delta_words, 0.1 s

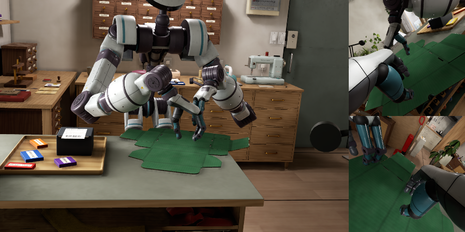R 75 446 1493, 2 100 0, 100 -2 -4, 40, tips 21 28 153, 30 88 155, 6 88 154. L 128 440 1680, -7 97 -24, 25 25 94, 40, tips 21 -28 153, 30 -88 154, 6 -88 155. Base. Camera 1361, 1 24 97, 100 -6 0

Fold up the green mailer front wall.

R right 0 tipaway 0 open 1t500499500i500500500m500500500 L left 33 down 10 near 2 ccw 8 open 1t500500500i500500500 B500500500
